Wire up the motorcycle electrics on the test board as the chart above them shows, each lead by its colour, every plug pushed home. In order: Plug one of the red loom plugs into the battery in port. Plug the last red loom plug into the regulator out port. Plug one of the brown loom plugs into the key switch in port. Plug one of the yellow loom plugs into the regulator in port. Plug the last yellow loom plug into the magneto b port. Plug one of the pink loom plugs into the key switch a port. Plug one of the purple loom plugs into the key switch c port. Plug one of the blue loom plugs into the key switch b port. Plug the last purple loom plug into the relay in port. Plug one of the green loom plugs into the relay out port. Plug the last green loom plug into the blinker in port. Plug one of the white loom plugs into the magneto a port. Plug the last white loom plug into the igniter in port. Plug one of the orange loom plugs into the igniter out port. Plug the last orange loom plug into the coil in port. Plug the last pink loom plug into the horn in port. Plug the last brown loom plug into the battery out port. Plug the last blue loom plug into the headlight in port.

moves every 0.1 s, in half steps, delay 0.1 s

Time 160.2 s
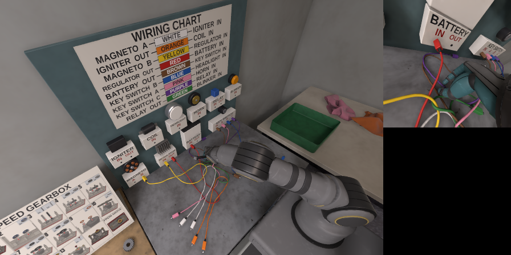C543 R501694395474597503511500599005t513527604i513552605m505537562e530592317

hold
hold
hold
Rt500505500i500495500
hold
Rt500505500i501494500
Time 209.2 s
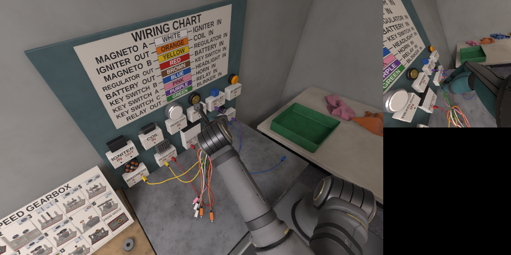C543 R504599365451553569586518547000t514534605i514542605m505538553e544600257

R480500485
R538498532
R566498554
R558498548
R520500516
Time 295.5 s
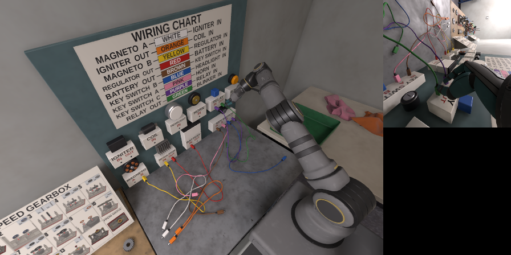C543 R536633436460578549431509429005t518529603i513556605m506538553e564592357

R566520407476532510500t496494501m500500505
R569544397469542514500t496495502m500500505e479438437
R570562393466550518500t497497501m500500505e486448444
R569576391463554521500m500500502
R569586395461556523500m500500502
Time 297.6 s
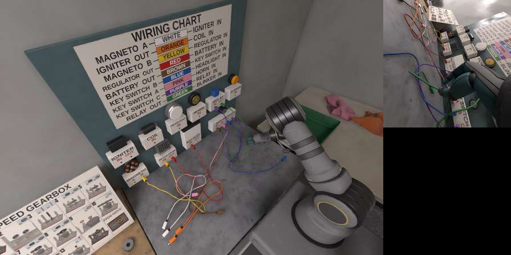C543 R560674399464585538407466489004t513527603i514551604m505537562e561585351

R490528514i499504501
R494516508
Rt500497501
hold
hold
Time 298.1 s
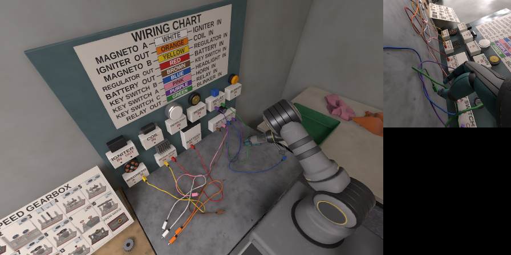C543 R558678401464585538407465489009t512524604i513554605m505537562e560589353

R499502503t500502500i500497500
R499504503t500505500i500495500
hold
R501500502t500504500i501495500
R501488497t500504500i501495500
R504472492t500504500i501495500
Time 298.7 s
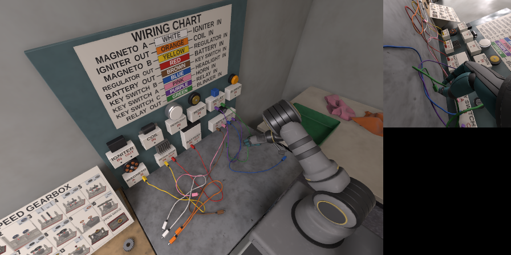C543 R558679402464585538407465489001t513529604i513548606m505537562e560589353

R504454486502500499500t500504500i500495499
R506442481t500504500i500495499e495456466
R508428480501500497500t500505500i501495499e496446457
R508416480501498497500t500505500e500440449
R509408482501498497500t500507500i501494499
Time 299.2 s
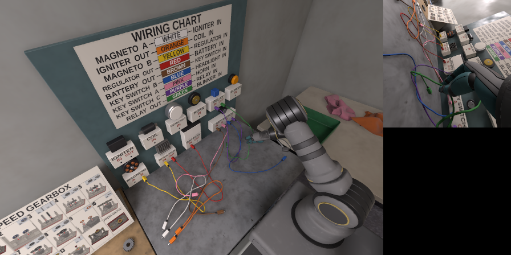C543 R559668399465585539406467489000t513532605i514545606m505537562e560583348

R507404483503498497500t500508499i501493498
R506402487t501514495i502486495m500500499
R506400492504500499500t503527489i505474487m500500497
R507400496504500499500t504535482i507466480e525446435
R508400499m500500497e527452436
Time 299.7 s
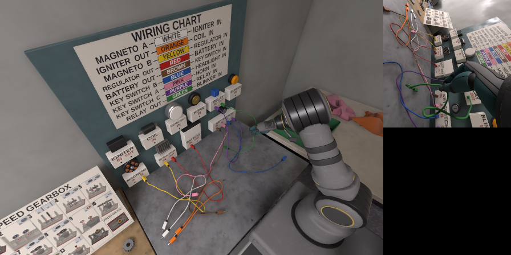C543 R560649396467585541406469488000t513535606i514545606m505537561e563569336

R509400501503498497500t504533483m500500497e528458438
R510402505i506471482
R511408507503498497500t509525487i505480486m500500498
R513418508i503486489m500500498
R514432510503500497500t506492503i498514506m500500498
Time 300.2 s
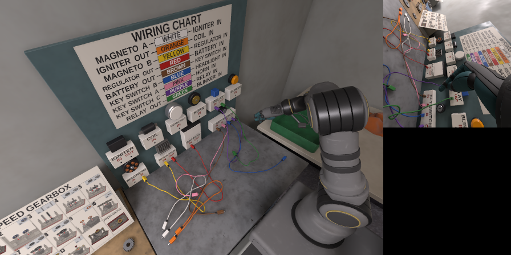C543 R562629396468585542405471487000t507546601i517528599m505539558e568560323

R514446510503500497500t506491503m500498500
R509464510i498512505m500497501
Rt508518490i503485491m500498500
Rt508520489i503483489m500499498
Rt509521488i504483488
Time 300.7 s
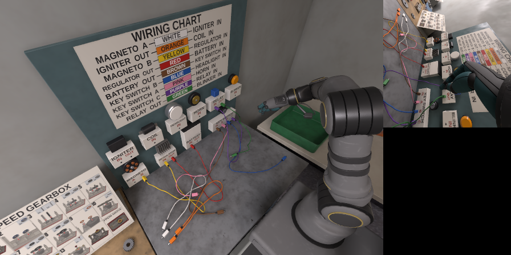C543 R564620398469585544405473486000t508545601i516531601m505537558e572558319

Rt505491504i498512505m500500498
Rt508517490i503488492
Rt508518490m500500498
Ri504484489m500500498
Rt505490505i497514506m500498500
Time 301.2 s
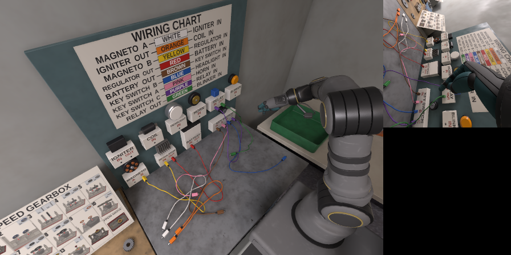C543 R564620398469584544405473486000t507548599i517527599m505539556e572558319

Rm500498503
Rm500498504
Rm500499504
Rm500499504
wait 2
Rm500500502
hold
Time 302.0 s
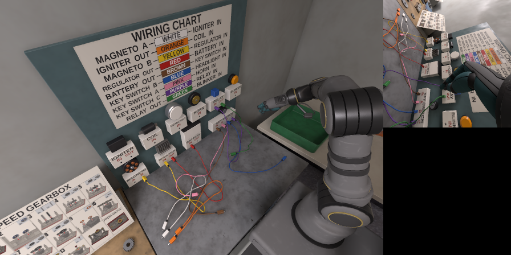C543 R564620398469584544405473486000t506542602i515535603m505537561e572558319

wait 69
Rt508515493i502488493m500500499
Rm500500497
Rt508515493i502488493
Rt508520489i503485490
R499502503t508519489m500500498
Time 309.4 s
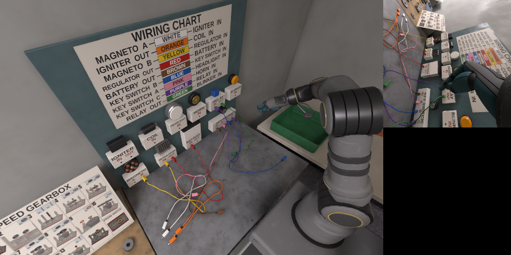C543 R564620398469584544405473486000t508546601i516530600m505538560e572558319

R492514503t507509495i501495497m500499499
R486528502t506490502i498516505m500499501
R478550505493508498500t503480504i496526507m500500501
R475566506486516496500t503480504i496527506m500500502
R472578509473530494500t504479504i497523505m500499503
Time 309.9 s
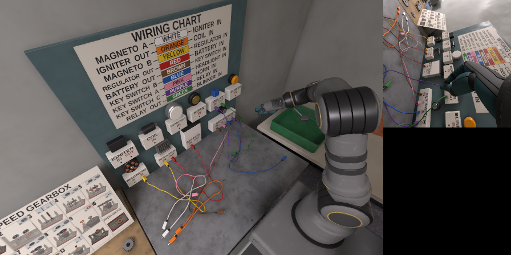C543 R562625398470585543405473488000t507541600i516536601m505538560e570559320

R473584509463540495500m500500501e451526518
R475584508454548496500t503493501m500499501e449528519
R479580507451552499500e451530518
R481574506450554502500e457528516
R481568506451556506500e462528519
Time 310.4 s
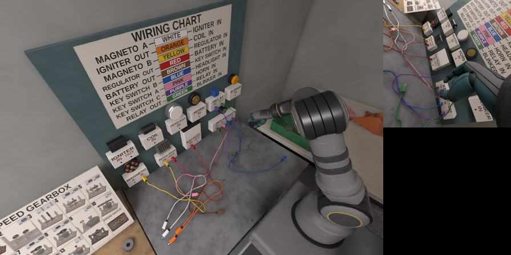C543 R558642399482595525406476523012t512522604i513556605m505537562e562563324

R480564504450556508500
R478562505451556512500
R478560503453556518500
R477558506454556521500
R475556506456556525500
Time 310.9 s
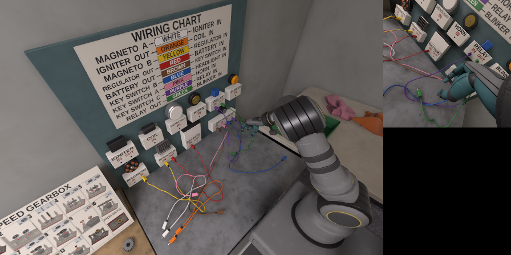C543 R553655399478598498425484564012t513522604i513556605m505537562e555569329

R473556507458556526500
R472558509459554530500
R472562511463554533500e487538536
R471568514468554536500e487546542
R471576514471550535500e485552545
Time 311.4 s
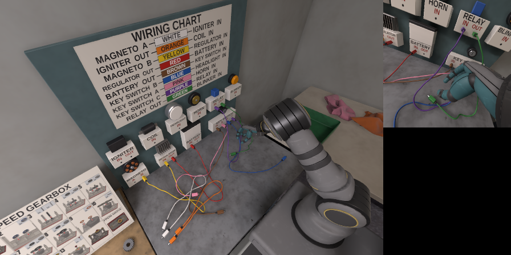C543 R547667401455588483457495590012t513522604i513556605m505537562e553575335

R478584511481536525500e484560547
R485588507e485564545
R492578503e487558536
R496560501e492546526
R498536501e494528515
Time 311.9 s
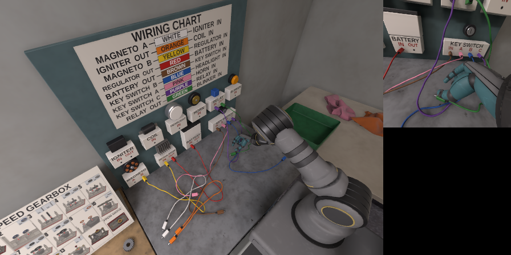C543 R542683402440579485475500597012t513522604i513556605m505537562e550587344

R500518500500502500500
R500504500
hold
hold
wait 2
R500516500501498502500t500502500i500498500
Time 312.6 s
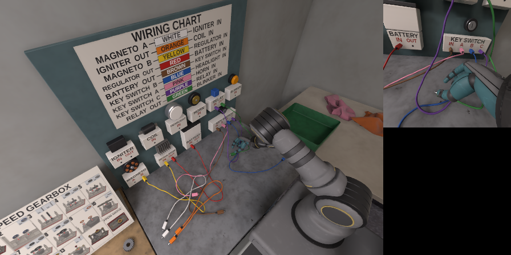C543 R542686402440579485476500597012t513522604i513556605m505537562e549590346

R499532498501496502500t501507499i501494499m500500499
R499540498t500502500i500498500m501500500
R500536500t500499500i499501500
R500530500m500500501
R500526500
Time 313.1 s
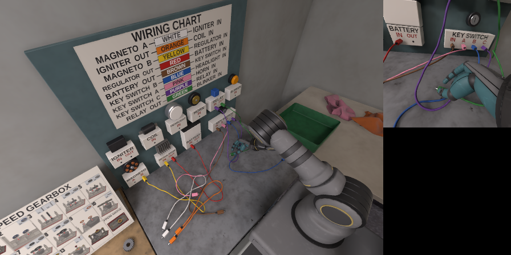C543 R542691402440578484474500597007t513525604i513553605m506537562e549594348

R500522500
R501516502
R503510501
hold
R500502500
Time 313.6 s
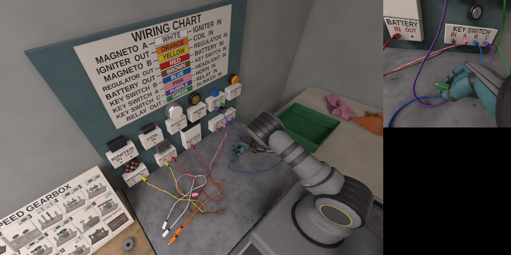C543 R542695402440578484474500597010t513523604i513555605m505537563e549597350

hold
Rt499500501
hold
Rt499504500i500496500
Rt499505500
Rt499506500i500496500
Rt499505500i500495500
Rt500505499i501495499
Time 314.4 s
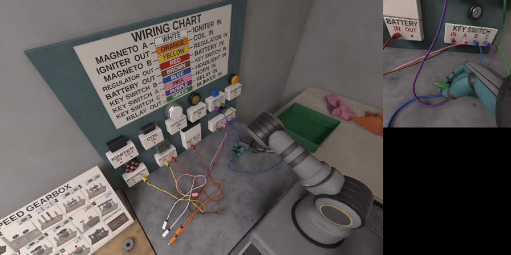C543 R542695402440578484474500597005t514527605i513552605m505537563e549598350

Rt501516494i503484494m500500498
Rt502525488i505476488m500500497
Rt501518492i503483492
Rt499509497i501491497m500500497
Rm500500497
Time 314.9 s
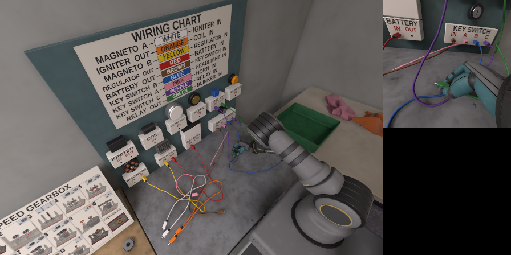C543 R542696402440578484474500597001t514530604i513549605m505537560e549598350

R500492500t500511496i502489496
R500480500m500500497e497488491
R501458502i502489496e496470482
R503434501m500500498e500452475
R507410508500508500500m500500498e507430464
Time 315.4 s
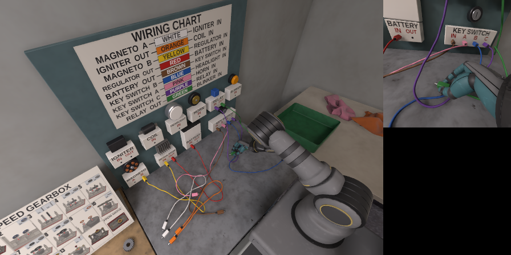C543 R542693402440578484474500597002t513529604i513550605m505537556e549596349

R517390520499522503500e516412453
R531378536499538503500m500500498e525404443
R548374549499552504500e532406439
R562380561499562504500t501513496i502487495m500501498e537416439
R574388572499568504500t502516494i503484493e539430447
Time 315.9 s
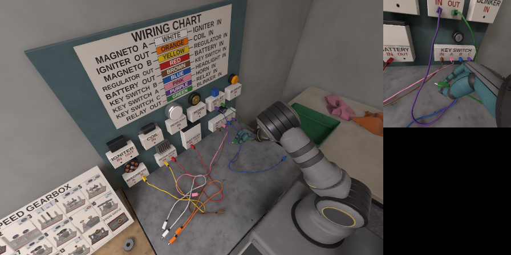C543 R546672407437578495491500600002t513529604i513550605m505537554e552579340

R578398582499572504500t502519493i503482492e536444456
R572404590502572506500t503521491i504479490e529458465
R555410598504572505500t503524489i504477488e519474475
R533418605503572503500t503526487i505475487e510486486
R513428609503570503500
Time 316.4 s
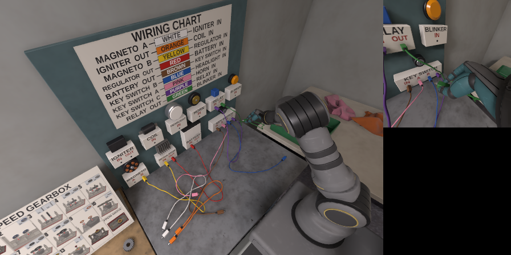C543 R561651424439575525538500592001t514530604i513549605m505538552e559568331

R494442609503566503500
R481454603503558503500t503525488
R471468596503546501500t503524489i505476488
R466480581503532501500
R464492564t502523490i504477489
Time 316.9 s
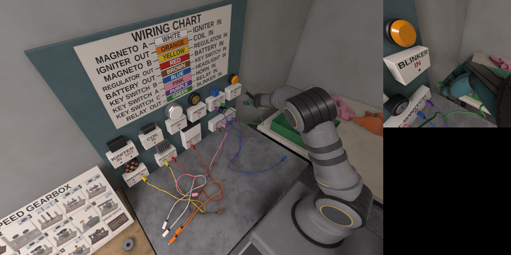C543 R561640445454574549574500568001t514530604i513549605m505538552e564568335

R470500544
hold
R493500511t502521490i504478489
Rt501515494i501484493
Rt501508498i501491497
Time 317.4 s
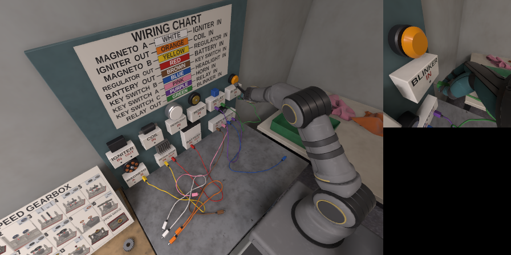C543 R556639454458574553579500562001t514530604i514549605m505538552e566572342

hold
Rt501509497
hold
hold
hold
